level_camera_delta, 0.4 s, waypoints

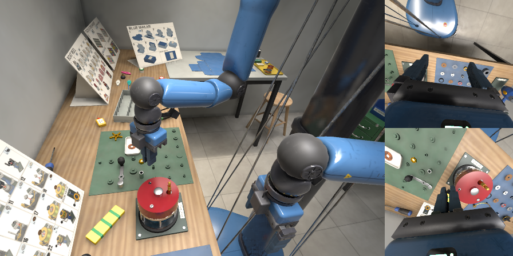R -87 467 439, -1 100 1, 80 1 -59, 9. L 202 453 244, 0 100 0, 21 0 -98, 94. Base. Camera 645, 6 61 79, 100 -9 0

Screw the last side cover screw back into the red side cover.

R507506459500480500491 L500500500
